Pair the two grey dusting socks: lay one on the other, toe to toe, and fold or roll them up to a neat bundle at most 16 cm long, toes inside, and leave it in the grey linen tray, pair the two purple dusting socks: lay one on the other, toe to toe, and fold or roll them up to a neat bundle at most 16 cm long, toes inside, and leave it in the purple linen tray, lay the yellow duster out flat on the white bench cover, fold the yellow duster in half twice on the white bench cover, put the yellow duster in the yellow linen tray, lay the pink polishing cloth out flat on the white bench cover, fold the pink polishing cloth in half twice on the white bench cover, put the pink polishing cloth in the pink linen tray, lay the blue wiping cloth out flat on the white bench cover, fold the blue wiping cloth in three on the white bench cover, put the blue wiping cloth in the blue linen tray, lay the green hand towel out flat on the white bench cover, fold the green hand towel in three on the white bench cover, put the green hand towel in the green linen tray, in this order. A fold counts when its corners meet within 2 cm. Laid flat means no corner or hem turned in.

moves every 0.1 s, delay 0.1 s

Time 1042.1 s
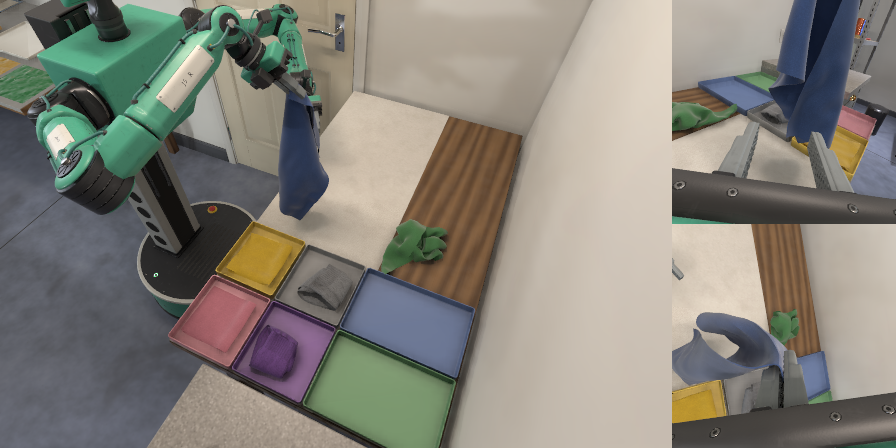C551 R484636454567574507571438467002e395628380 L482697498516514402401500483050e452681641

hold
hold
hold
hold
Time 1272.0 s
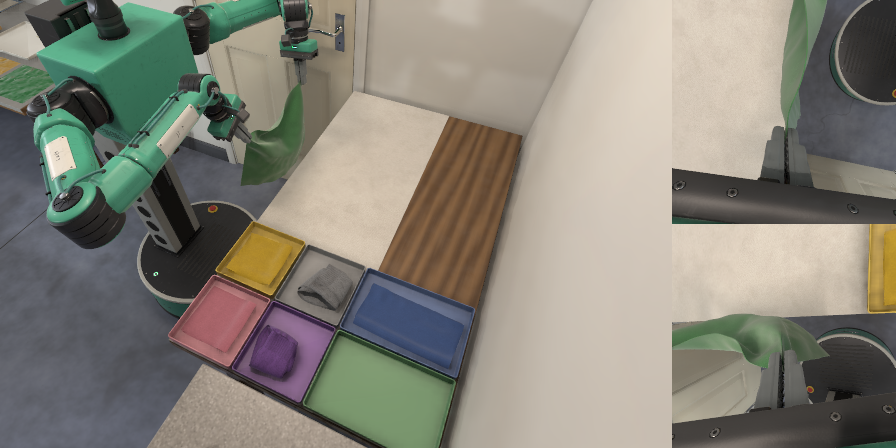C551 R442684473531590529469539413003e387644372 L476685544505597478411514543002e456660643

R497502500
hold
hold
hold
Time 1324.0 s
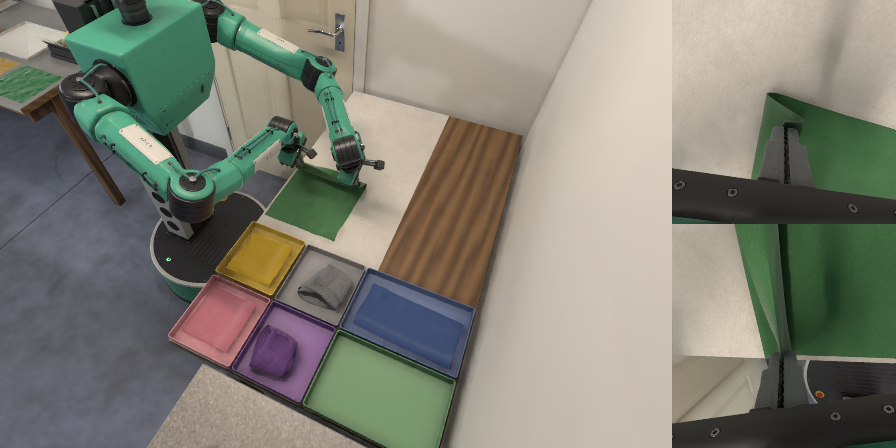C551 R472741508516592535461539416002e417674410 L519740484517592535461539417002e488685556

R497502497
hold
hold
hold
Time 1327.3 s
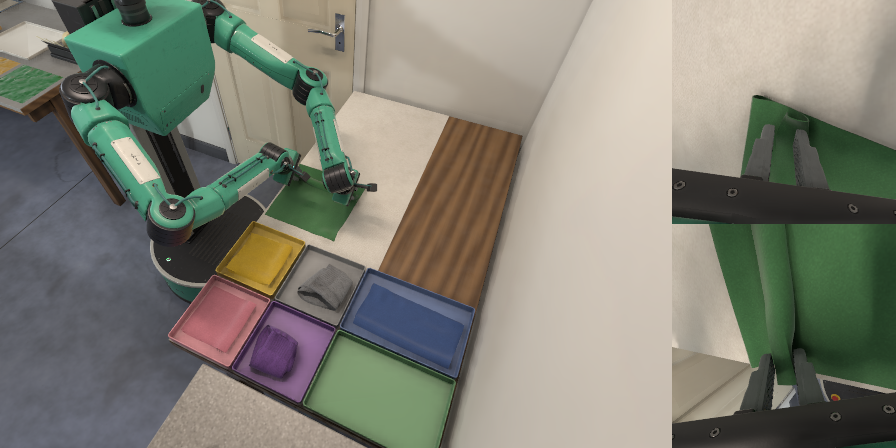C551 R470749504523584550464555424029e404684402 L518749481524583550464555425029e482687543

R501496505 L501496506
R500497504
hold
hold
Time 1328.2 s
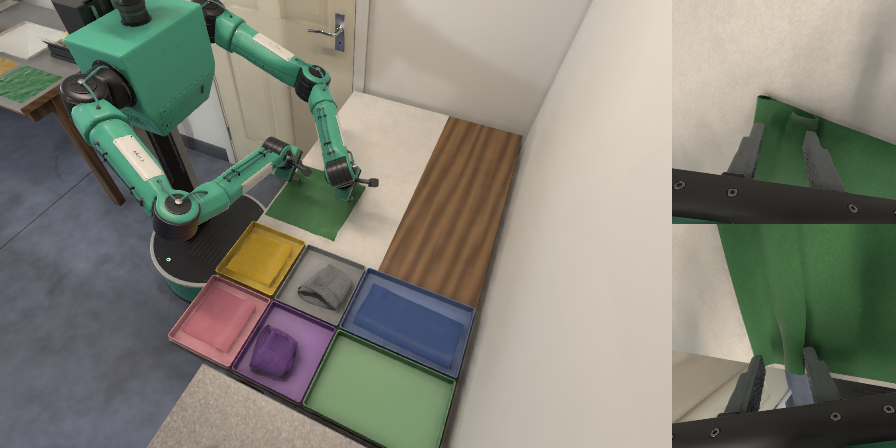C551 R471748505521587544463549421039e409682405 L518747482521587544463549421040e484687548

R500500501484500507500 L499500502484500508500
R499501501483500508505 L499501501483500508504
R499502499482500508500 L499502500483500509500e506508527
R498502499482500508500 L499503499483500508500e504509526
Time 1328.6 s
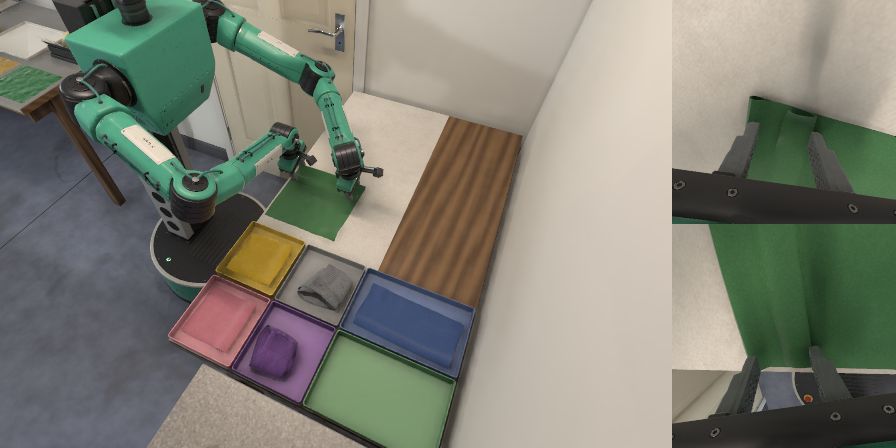C551 R471748506511596524459526413050e420674414 L518748483511597524458526413050e487690560

R498503499483500508500 L499504499483500508500e501511523
R498503499485500507500 L498505498484500507500e499513521
R498505499487500506500 L498504498487500506500
R498505499490500505504 L498504499490500505505
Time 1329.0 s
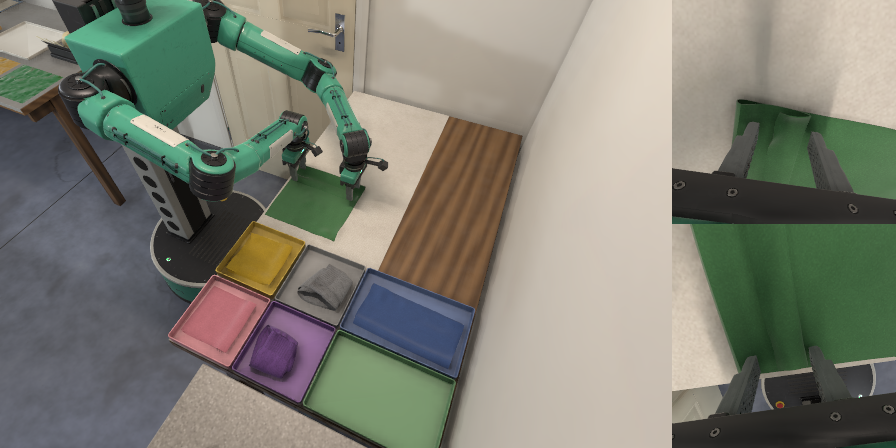C551 R471750505499600498457497410050e430669428 L518750482499600497457497410050e488696572

R500502498493500503500 L499502499493500503500
R500502498495500502497 L498503499495499502497
R500502499497500502500 L498501498497500502500
R499501498497500501500 L498501498498500501500
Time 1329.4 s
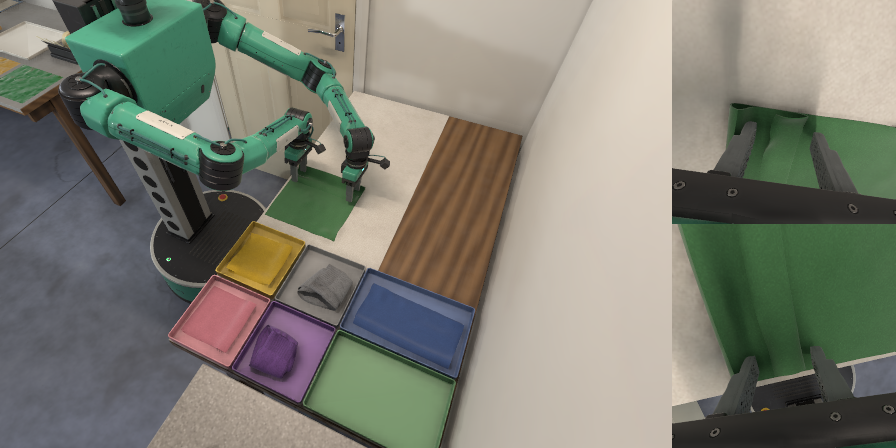C551 R471752505495599488458487410052e432669433 L517752482495599488458487410054e488698575

R497500495498500501500 L496500495498500501500
R496498492498500501500e499495497 L494498492498500501500
R494497489 L494497490
R493496488 L494496490499500500500
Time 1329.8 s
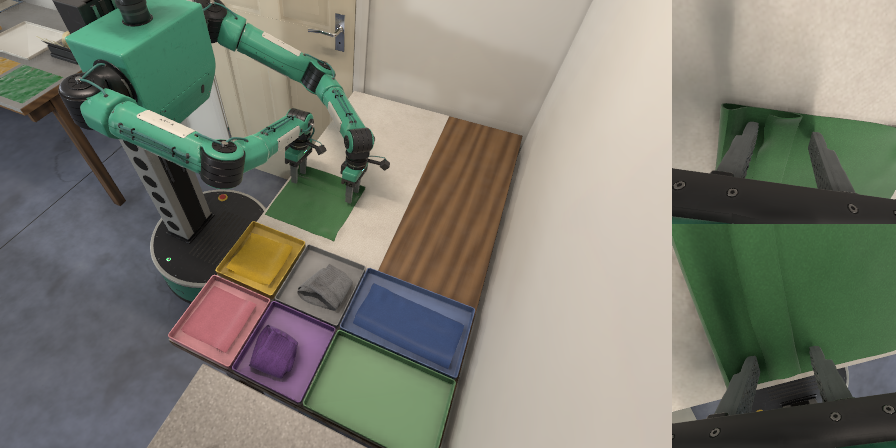C551 R470752503492599485458483411052e433668433 L516752480493599485458484411052e487699575

R492496487 L494496490
R493495486 L493494488
R493496486 L493495487
R493497486 L493497487
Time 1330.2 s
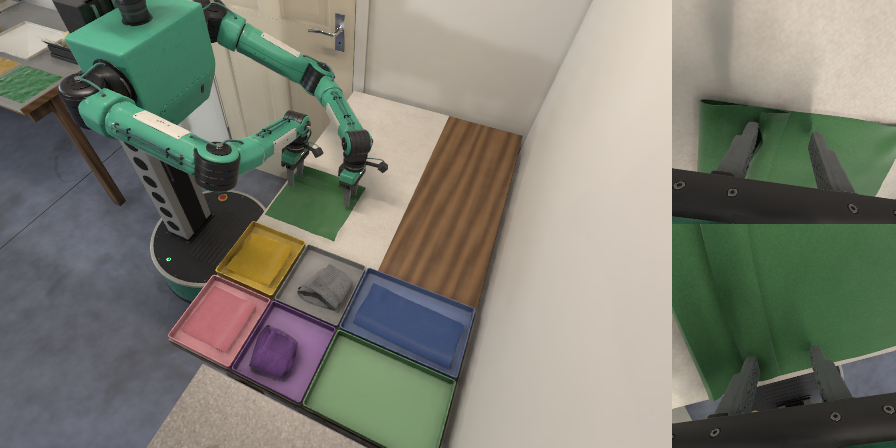C551 R468751497492599485458483411052e430666428 L514751475493598484458483411052e486698571

R492498485501500499500 L493499486501500499500
R491500484502500499500 L492500484502500499500
R490501483503500499500 L490501482503500498500
R490501483504500498500e486498480 L489501482504500498500
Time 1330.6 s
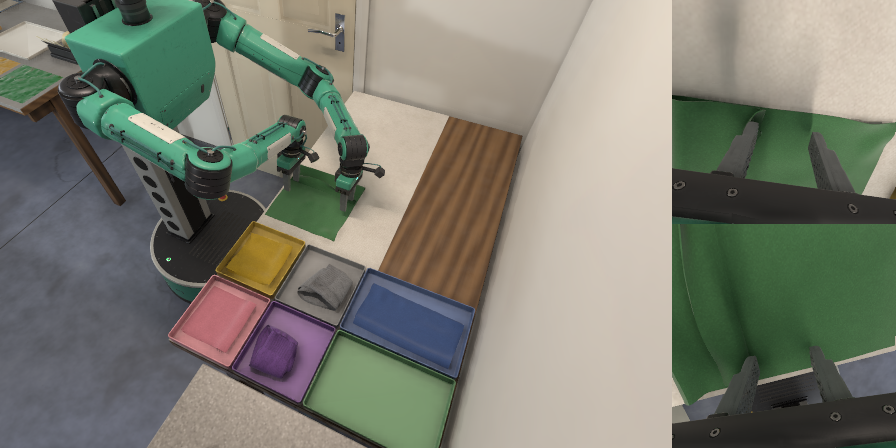C551 R465750491493599486458485411052e427666421 L512750469493599486458484411052e485698565

R490497482505500497500 L489497482505500497500
R490491482506500497500 L490491483506500497500
R490485483506500497500 L490485483506500497500
R492481484506500497500 L491480484506500497500
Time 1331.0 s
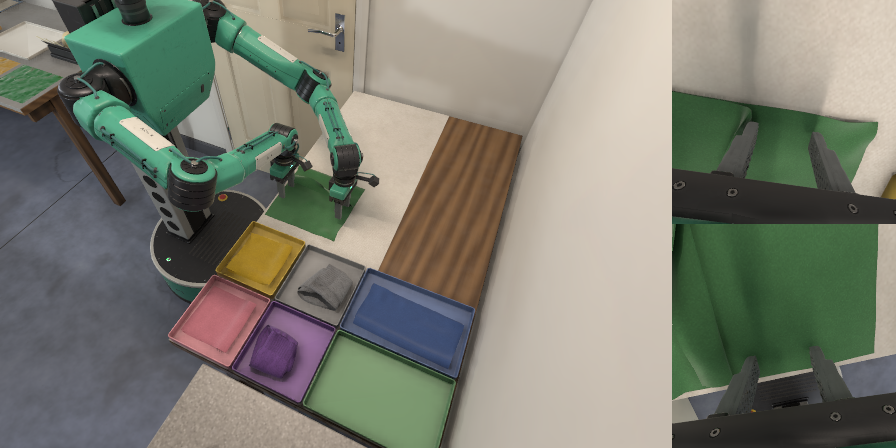C551 R461749484497600493457492410052e419664411 L508750462497600493457492410052e483695555

R493480488505500498500 L493480487505500497500
R495482491503500499500 L495482490503500498500
R497489496 L497489495
hold
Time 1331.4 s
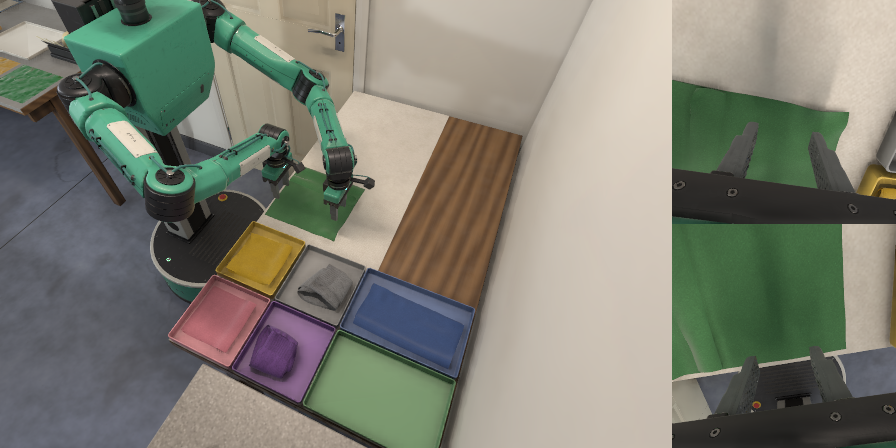C551 R458742478500600500457500410052e411661402 L505742455500600500457500410052e482690546

R499499501
hold
R500499501 L499499502
R502499506 L501499506
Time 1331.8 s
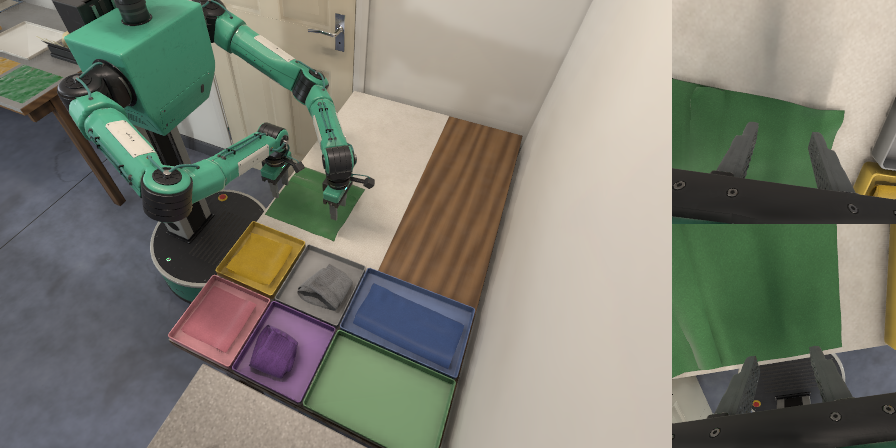C551 R458741478500600500457500410052e410660402 L505741455500600500457500410052e482689545

R504500511499500500500 L503500510499500501500
R507501516498500501500 L506501515e507501514
R508502519498500501500e519500519 L508502519498500501500
R510504522498500501500 L509502522498500501500
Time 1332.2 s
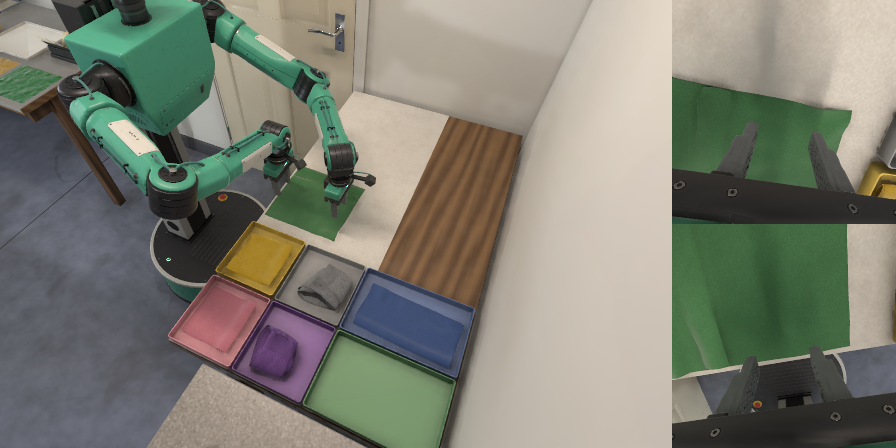C551 R460741481499600499457499410052e414661405 L506742458499600499457499410052e483690549

R511506523498500501503 L508505524498500501503
R510509522498500501500 L508509523498500501500
R509512520497500501497 L507513520497500501496
R507516516 L505516514
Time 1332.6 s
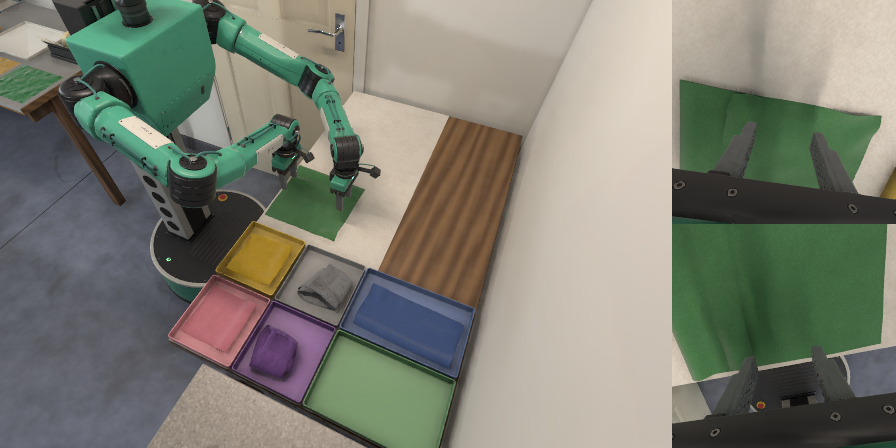C551 R464744490498600496457495410055e422662414 L510744467498600496457496410055e486693559

R505518512498500500500 L504517510498500501496
R502516506 L502516505
R500513503499500500500 L501512503499500501500
R501506503 L501506504499500500500
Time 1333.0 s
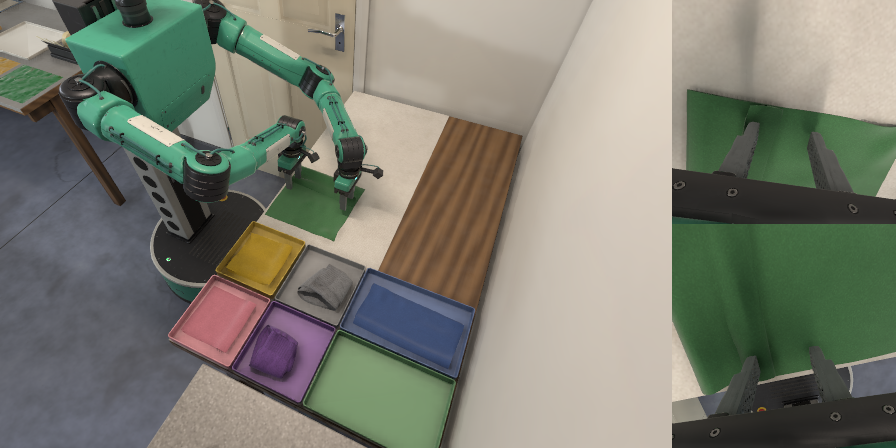C551 R467751495497600493457492410051e426667421 L512751472497600493457492410050e486697565

R502501506499500500503 L502501507
R503499509 L503499509
R504500511 L504500511
R505500512501500500496e506500511 L505500513e502497508
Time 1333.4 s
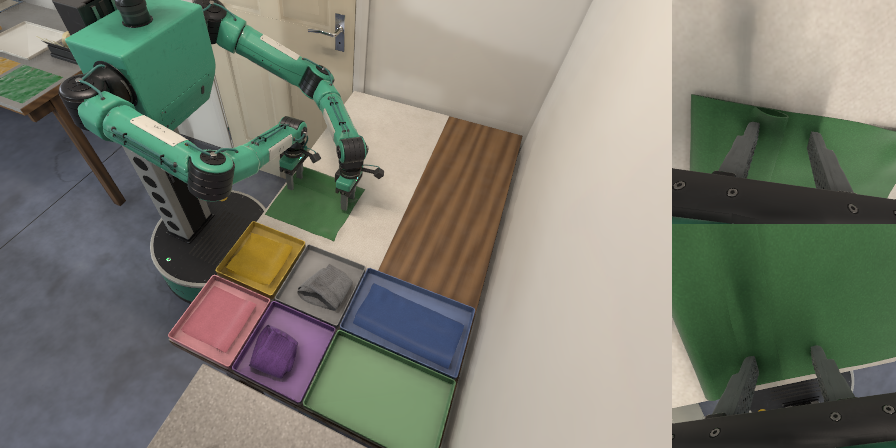C551 R468753497496600492457491410054e428668424 L513753474497600492457492410050e486698567

R506500513 L506499514
R506499515 L507499516
R506500516 L507500517
R507499517 L508499518
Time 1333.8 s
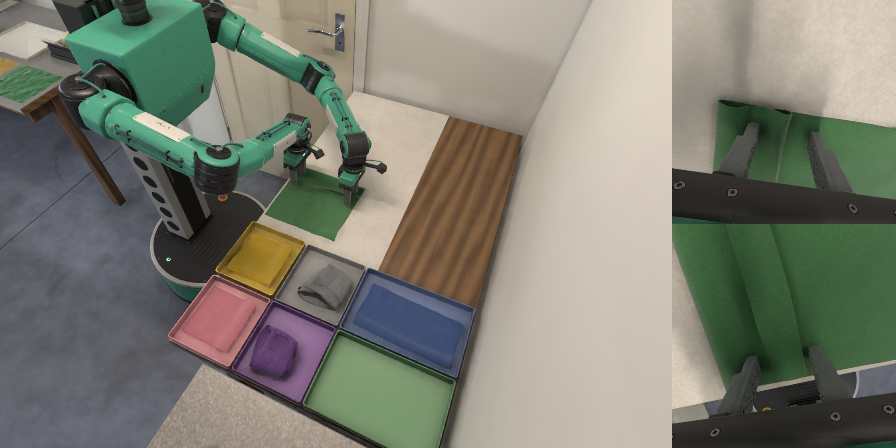C551 R471753503496600493457492410050e431669429 L516753480497600492457492410050e487698572

R507499516 L508499518
R504498511 L504499512
hold
hold
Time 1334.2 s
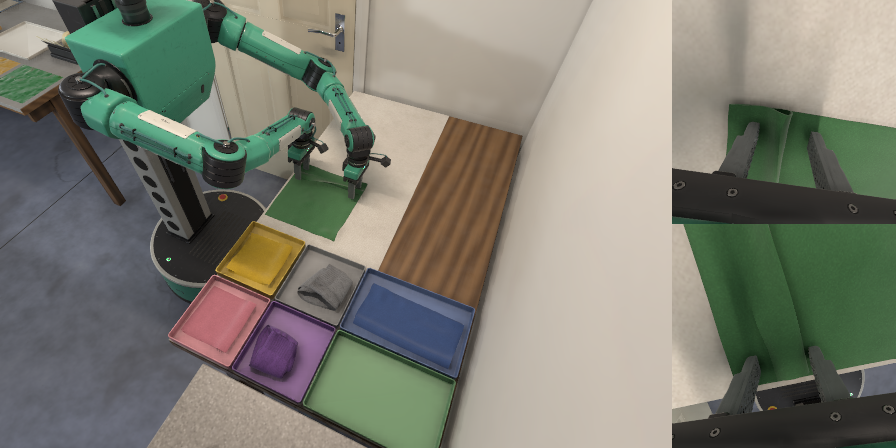C551 R474753509496600493457492410050e433670435 L519753487497600492457491410050e488698578

hold
hold
hold
R499500499 L499499499
L498499498
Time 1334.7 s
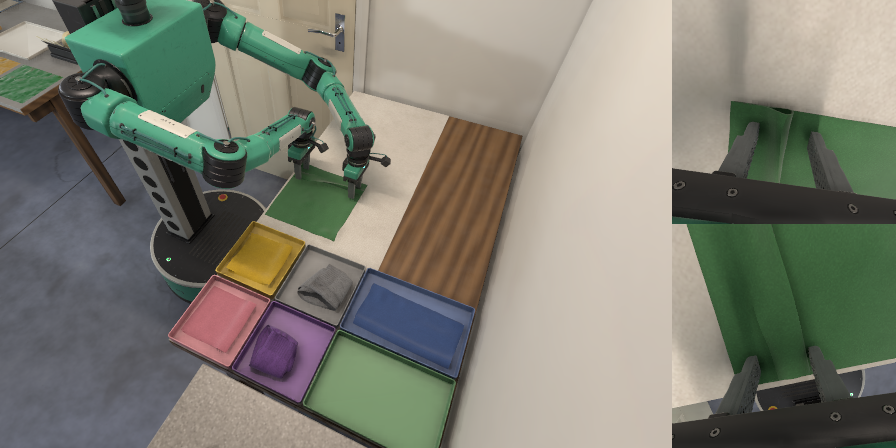C551 R474753509496600493457492410050e433670435 L519753487497600492457492410050e488698578

hold
hold
L499499500
R499498500
R499494498
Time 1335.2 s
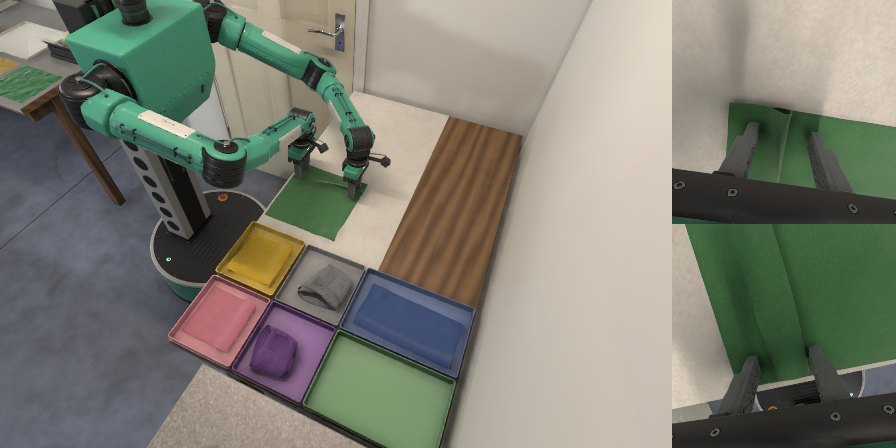C551 R474753509496600493457492410050e433670435 L519753486497600492457492410050e488698578

R498490496
R495489491
R492491487
R491496484
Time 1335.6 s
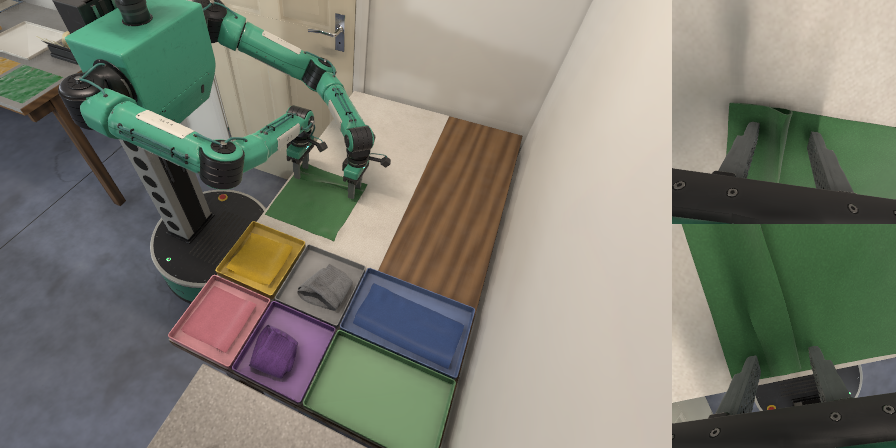C551 R473750506496600493457492410050e433668433 L519753486497600492457492410050e488698578

R492502486
R494508491e497501495
R497511496e500504501
R499509500 L500501502
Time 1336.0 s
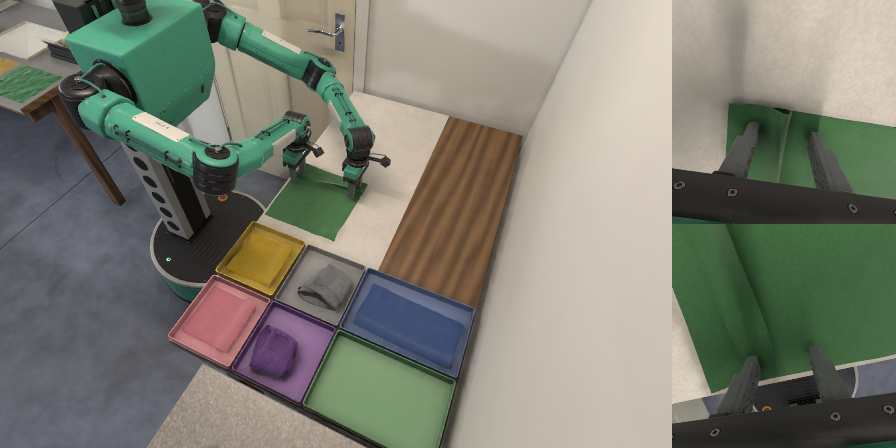C551 R470752501496600493457492410050e430668428 L519753486497600492457492410050e488698578

R499506501 L500502503
R500502502 L501501505
R501501505 L501501506
R503501508 L503501507
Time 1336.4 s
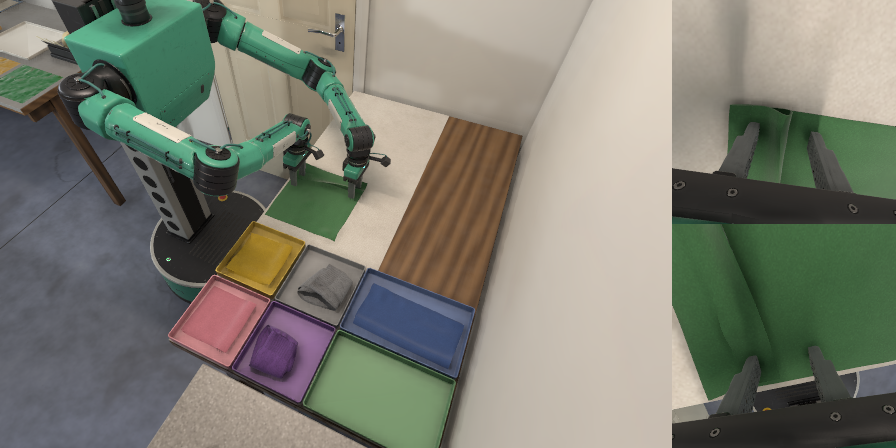C551 R470753502496600493457492410049e430669429 L519753487497600492457492410050e488698579

R503501510 L503501508
R504501510 L504501510
R505501511 L504501511
R506501513 L504501511
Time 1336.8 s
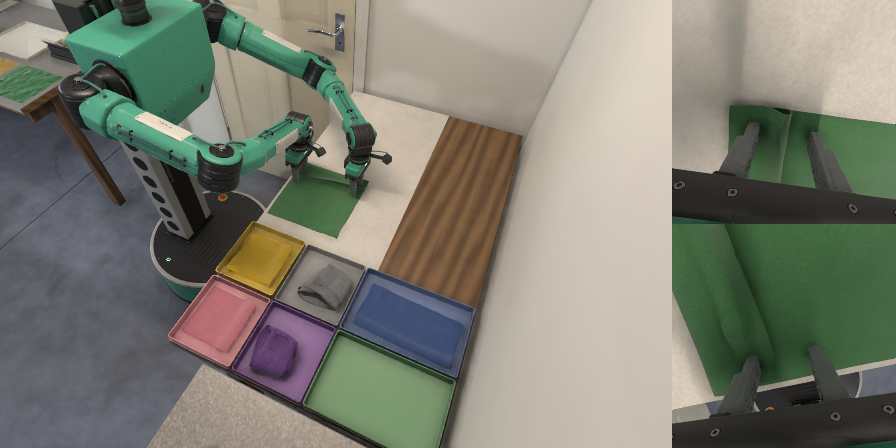C551 R472753505496600493457492410049e432670431 L521753490497600492457492410049e488698581

R506501514 L504501512
R506501514 L505501513
R505501515 L505501513
R506502515 L505501513
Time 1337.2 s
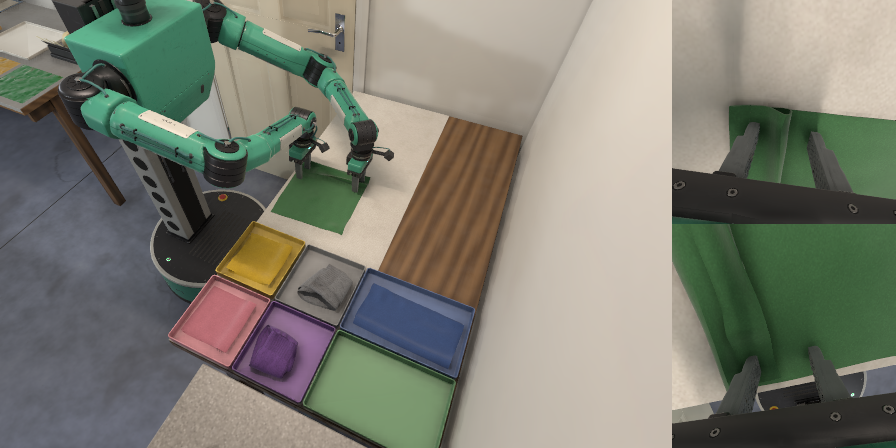C551 R475753512496600493457492410049e434671438 L523753495497600492457492410049e488698585

R507502516 L506501515
R507502516e507501519 L507502515
R506502517 L507502514
R506502517 L507502515
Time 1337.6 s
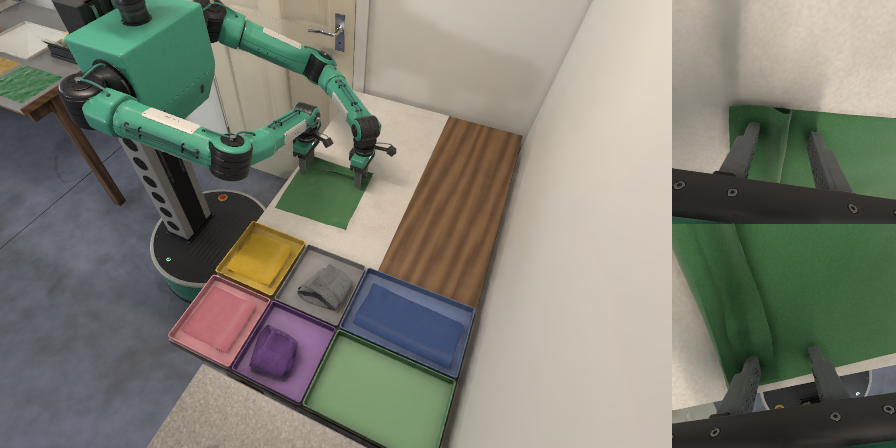C551 R478753517496600493457492410049e436671443 L525753500497600492457492410049e488698588

R506502516 L506501515e502497509
R503502511 L504501510
R501502505
hold
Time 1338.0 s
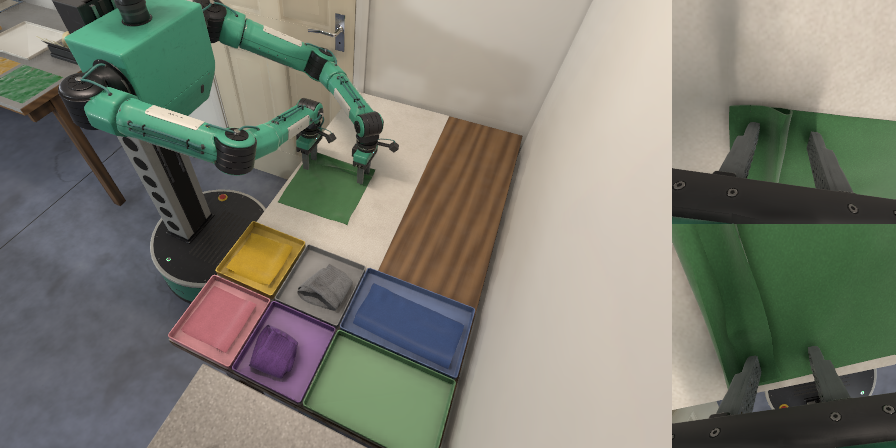C551 R480753522496600493457492410049e438672448 L527753504497600492457492410049e489697592

hold
R500495501 L500495501
R501489502500500499497 L501490501501500500500
R503486507506500497500 L502487504507500497500
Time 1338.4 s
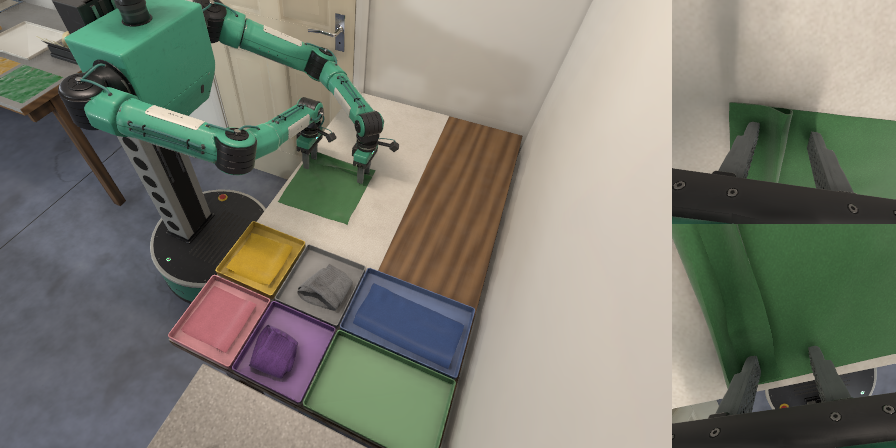C551 R480752522496600493458492410049e438672448 L528752504497600493457492410050e489696592

R504487512512500494496 L501487506512500494503
R504495512 L501493506509500495503
R504501511 L501501505503500499495
R503503508
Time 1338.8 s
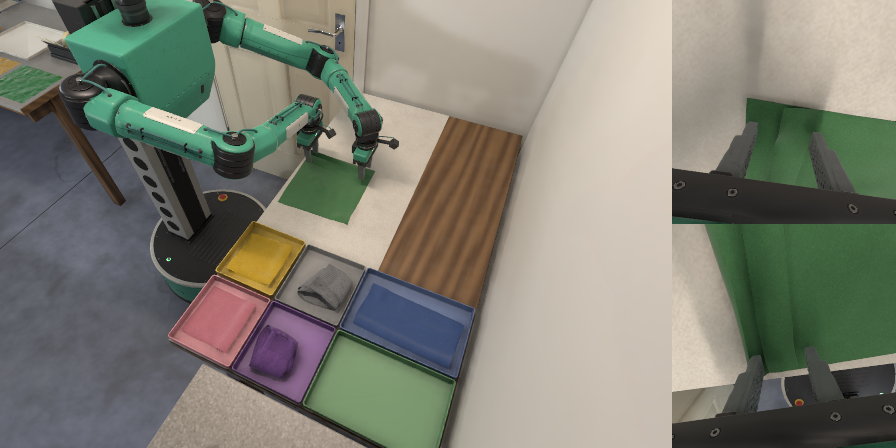C551 R482749527502600504457504410042e437672445 L529749506502600504457505410053e491693590

hold
L499499500
R498499498500500500500
hold
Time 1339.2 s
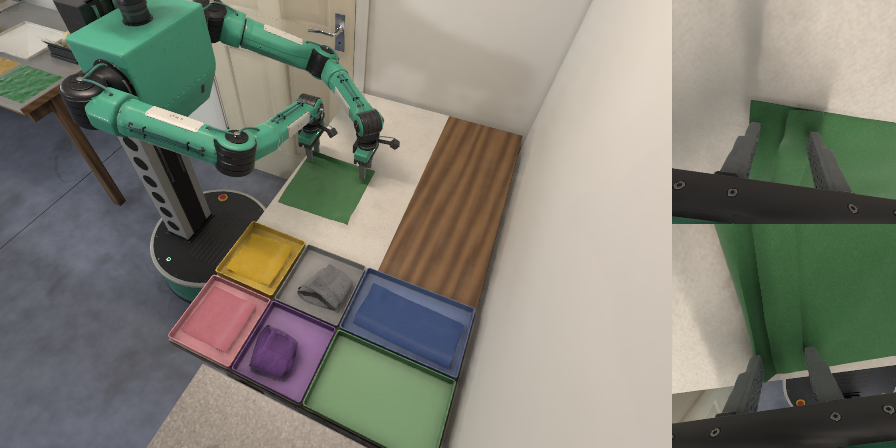C551 R483750528502600504457504410042e438673447 L529750507501600504457504410048e490693590

hold
R499501501 L496499495
R499502502 L494500490
R499506501 L494504490
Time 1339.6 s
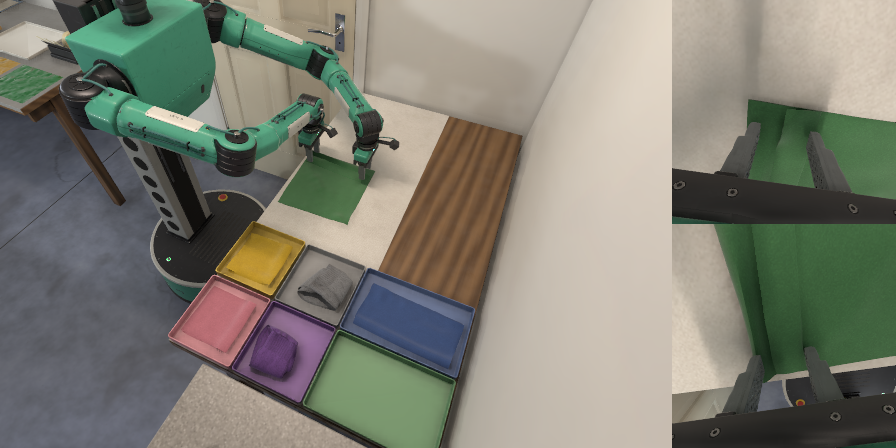C551 R483750529501600503457504410042e438673448 L529750506501600504457504410048e490693590

R499509501 L496508494
R499509501e500504503 L498509497
R499507501501500500494e500502502 L498507499500500500493
R499503499e499502499 L498503498
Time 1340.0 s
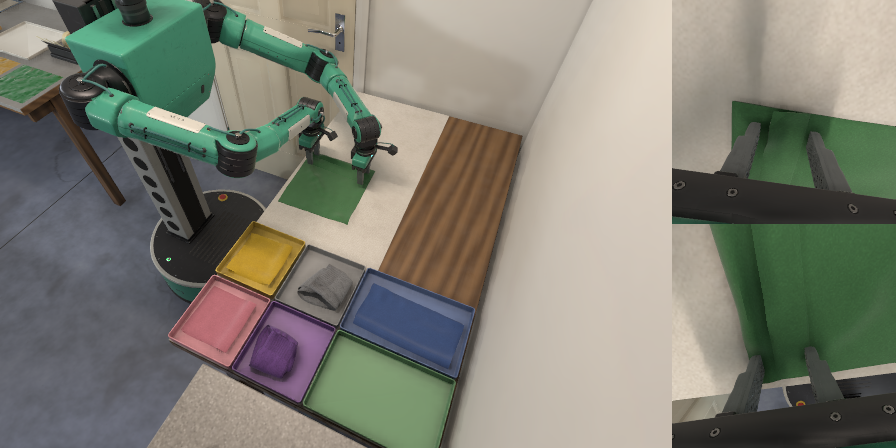C551 R483754529501600503457504410042e438675449 L528754504501600504457504410048e490695587

R497501497501500499490 L498501497500500499487
R497501496 L498500496
R497501496501500499496 L497500496501500499492
R497501495 L497500495
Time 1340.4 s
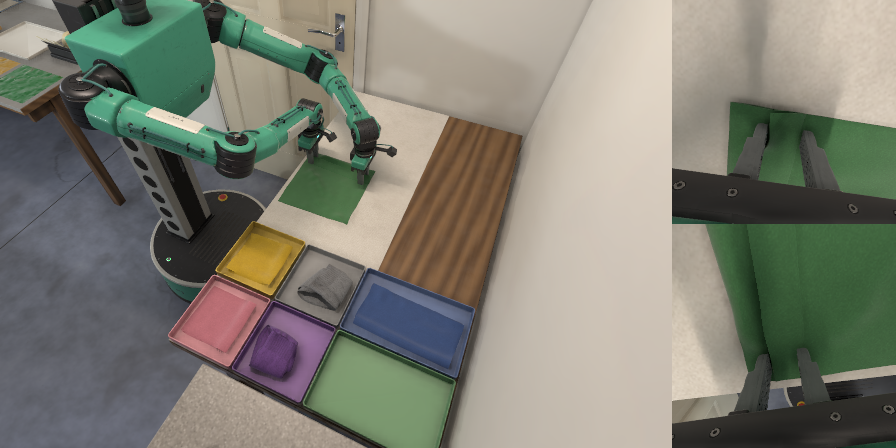C551 R482754528502600505458505410024e437675447 L527754502502600504457505410026e489695586

R497501495502500499500 L497500496502500499500
L497500497
hold
hold
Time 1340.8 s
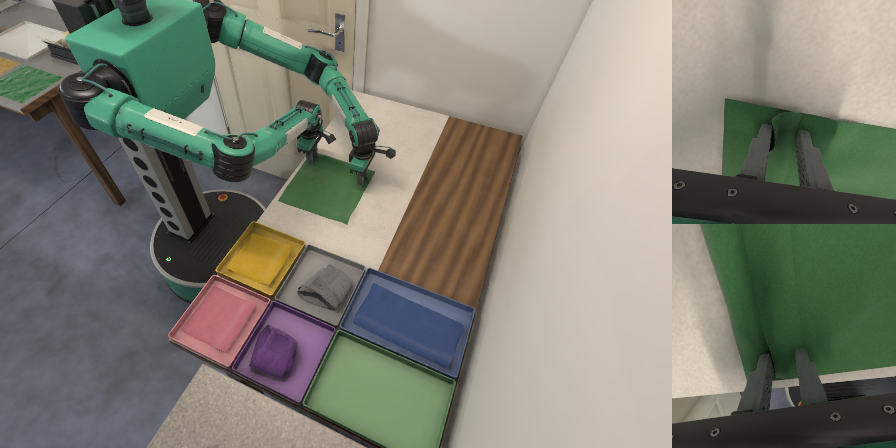C551 R482754527503600507458507410024e436675445 L526754501503600506457507410025e489695584

L499500500500500500505
R499501498498500501504 L499501499500500500494
R499501498493500503500 L498501498501500500500
R499499498487500506507 L497500497502500500493
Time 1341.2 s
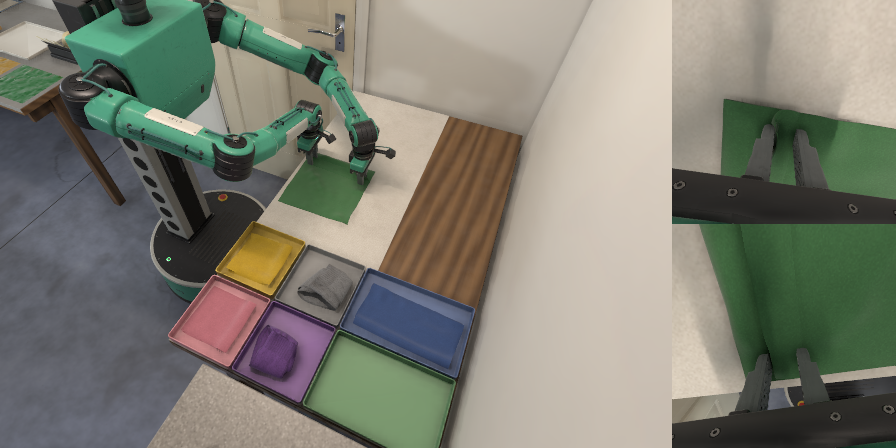C551 R482754527502600505457505410027e436675445 L526754501503600506457507410019e489695584

R498498497485500507500 L497500496502500499500
R497497496488500505507 L497500496502500499492
R496498495495500502500 L496501496502500499500
R497500495502500499500 L497501496502500499493
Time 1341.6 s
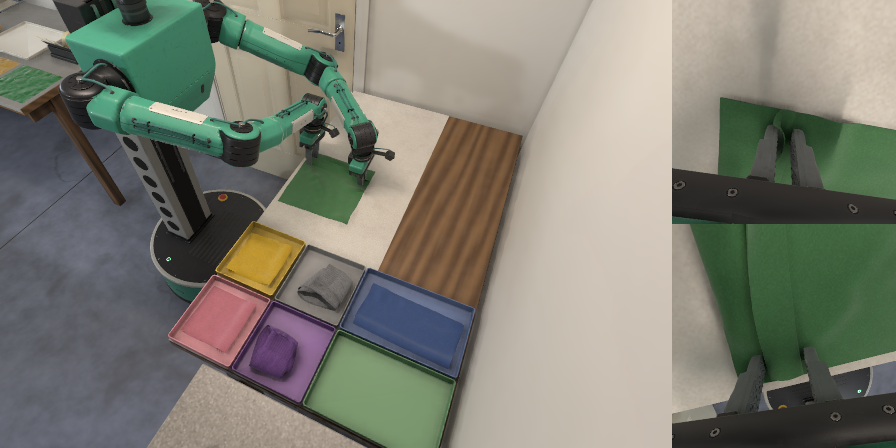C551 R482753526494599488458486410040e440672455 L526754500504600509458509410014e489695582

R498502496508500496500 L497501496501500500493
R499503498512500494500e492505474 L496501496500500500493
R499502499512500494500
R499501499509500495493
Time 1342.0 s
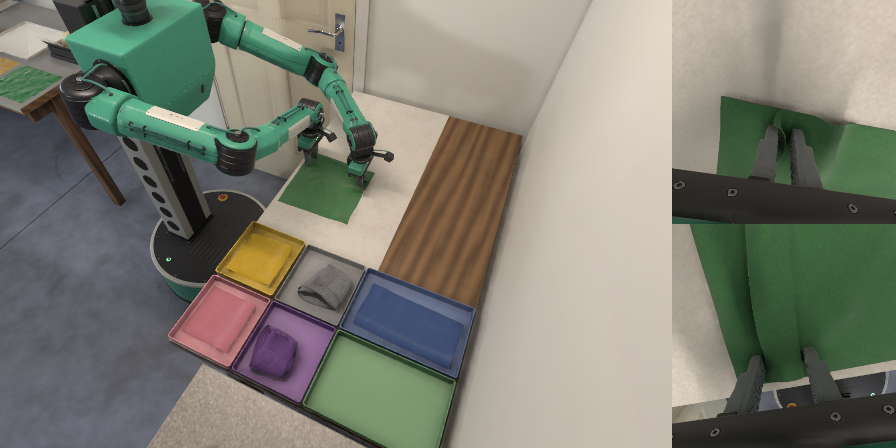C551 R481754525500600500457500410040e438673449 L525754499505599510458511410013e489695580

R499501499506500497500
R498501498503500499493
R498501497502500499500
R497501497502500499495
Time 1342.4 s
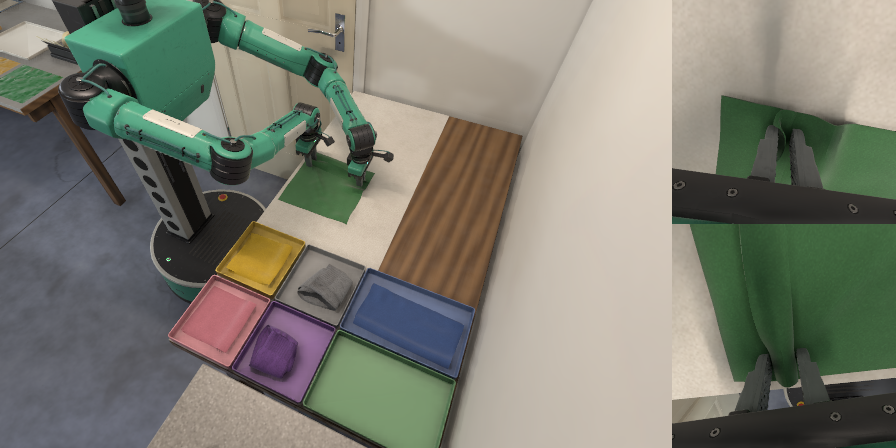C551 R481754524503600507457508410026e435675442 L525754499505599510458511410013e489695580

R497501495502500499500
R497502495502500499500
hold
hold
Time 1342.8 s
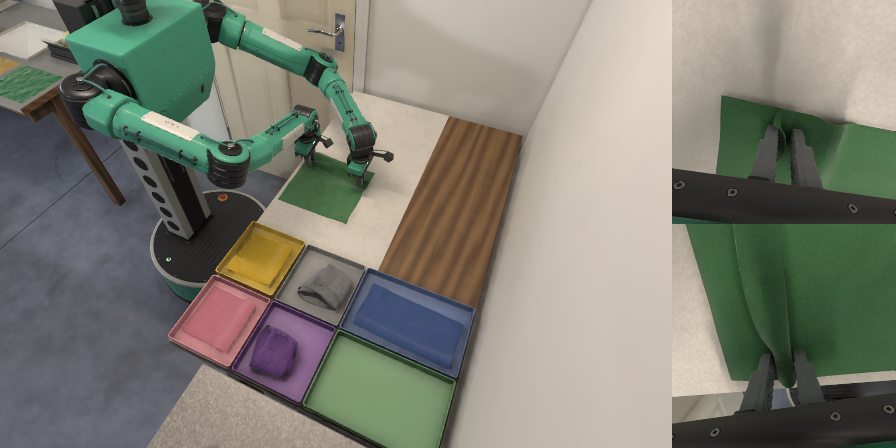C551 R481754523505599510458511410021e434675439 L525754499505599509458511410013e489695580

hold
R497502497501500500493
R497502495501500500490
R496502494501500500490
R497501496500500500495
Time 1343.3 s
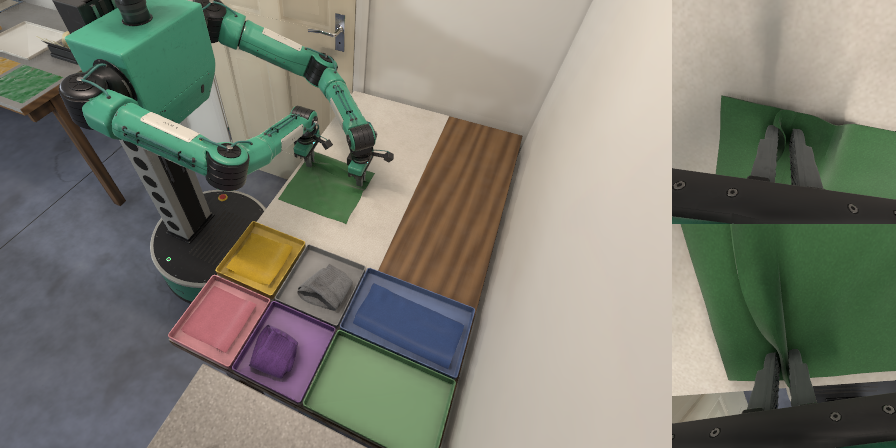C551 R480754522505599511458512410008e433676437 L525754499505599509458511410013e489695580

R497501496
R498501497
hold
R498501498
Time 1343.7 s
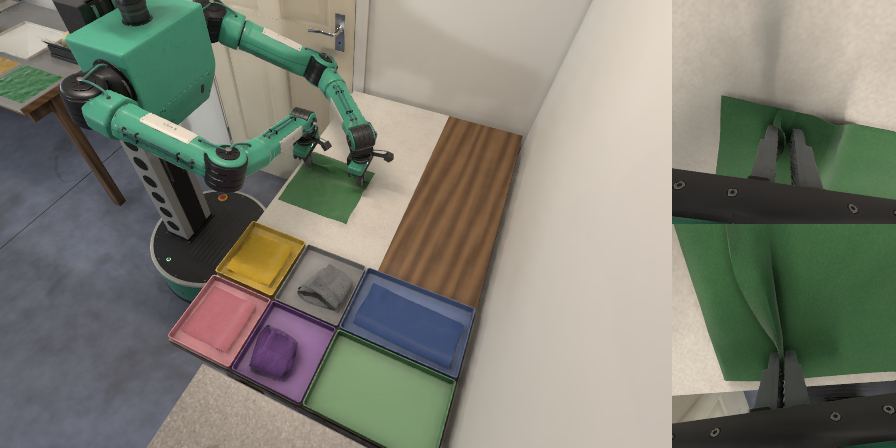C551 R479754521505599511457512410003e433676436 L525754499505599509458511410013e489695580

hold
hold
R499497500499499500500 L499497501
R499493501498499500500 L500493502499501501500
R500488503497500501500 L501488502498500501500
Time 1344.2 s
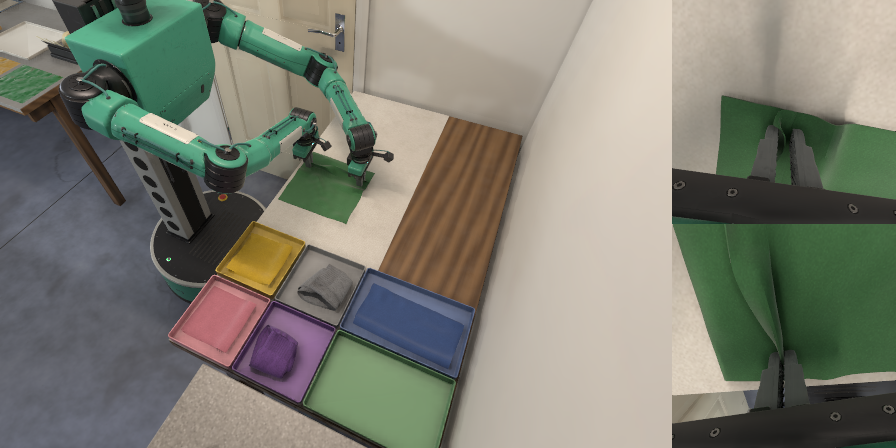C551 R479754521505599511458512410003e433675437 L525754499504599509458510410007e490695581

R500485505497500502500 L501484503497500501495
R501484506497500502500 L500483504497500501500
R501485505496500501500 L501484504497500501500e504492506
R501487504497500501500 L501486502498500501500
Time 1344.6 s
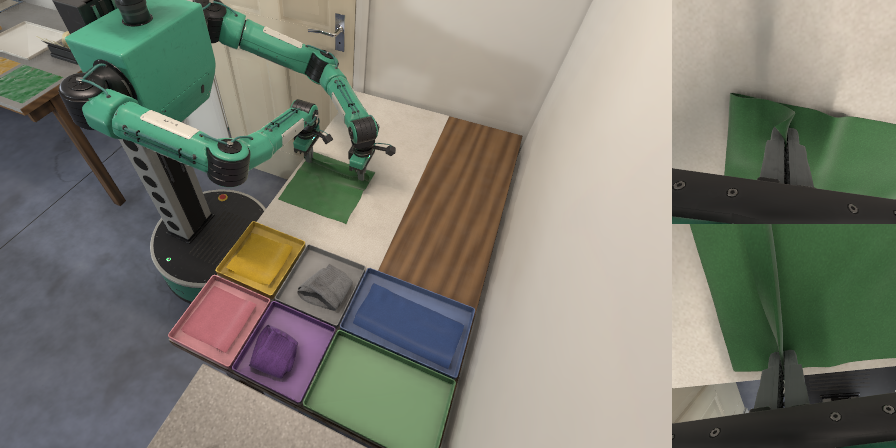C551 R480748523503600506458507410003e436671441 L526748500503600505457506410002e491692585

R500490503498500501500 L501489502
L499494501499500501500
hold
hold
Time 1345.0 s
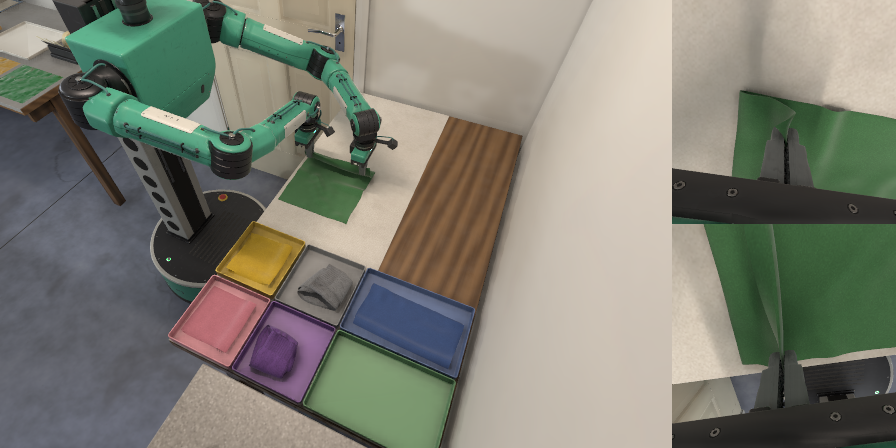C551 R481745524502600503458504410003e436669442 L526744501502600504457504410002e491691586

hold
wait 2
L499499500501500499500
R498499500502500499500 L499499499503500498500
R498499499505500498500e496501490 L499498498505500497500
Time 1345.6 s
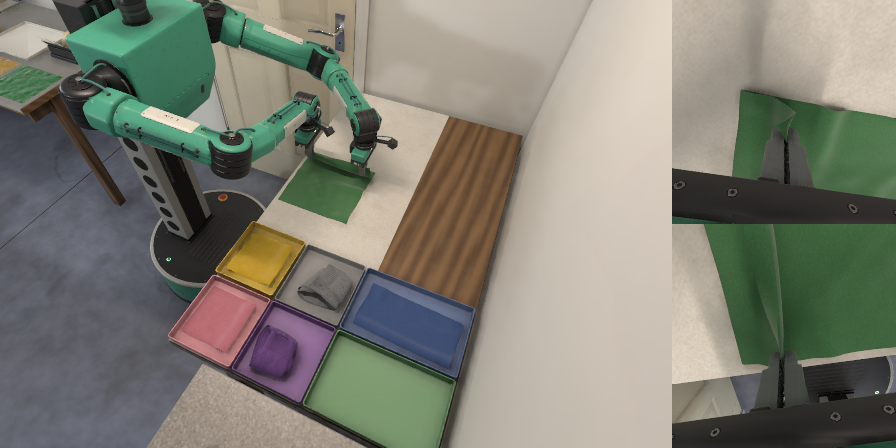C551 R481745524502600504458504409003e436669442 L526744501502600504457505410002e491691586

R497500497508500496500 L500499497507500496500
R497500497509500495500 L500499497509500496500
R496500498510500495500 L499500497510500495500
R496500498511500495500 L499499497511500494500
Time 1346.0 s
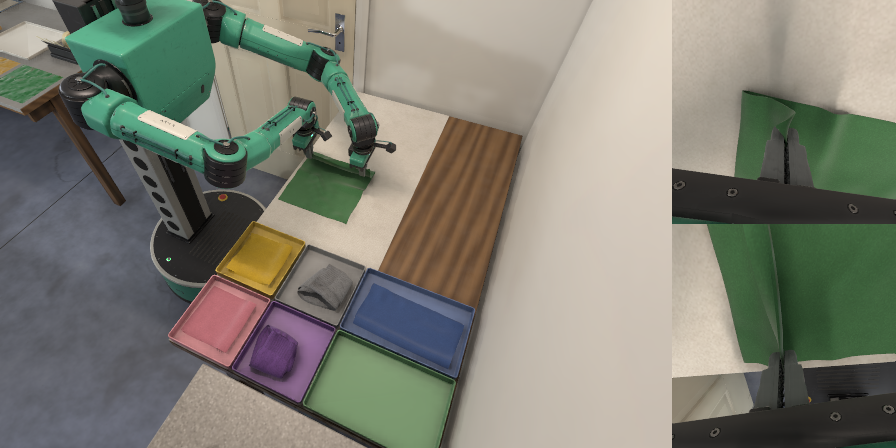C551 R480745523507599515458516411003e434671436 L526745500507599515458516411002e492690581

R495501498512500495500 L500500497511500494500
R495501497512500495500 L500499497511500494500
R495501498511500495500 L500500497511500494500
R495501499510500496500 L500500497510500495500
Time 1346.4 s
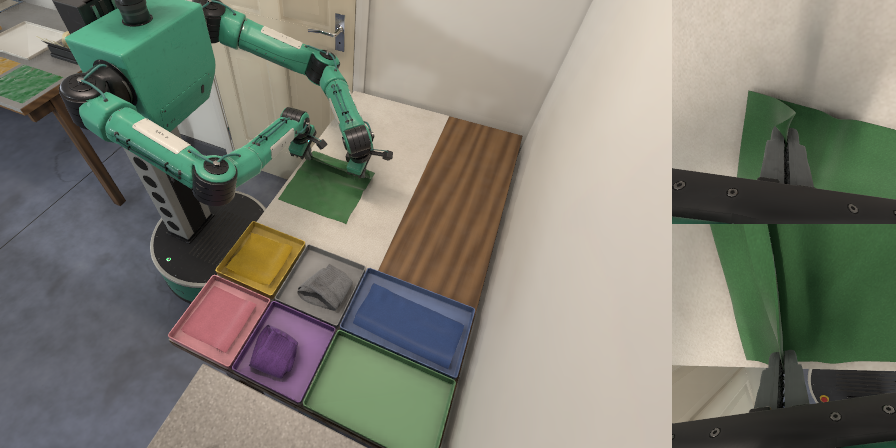C551 R479746522515594530460534415003e428676426 L526745499514594530460533415002e491688573

R495501500509500497500 L500500498509500496500
R496500500507499497500 L501499498507500496500
hold
R496500501502500500500
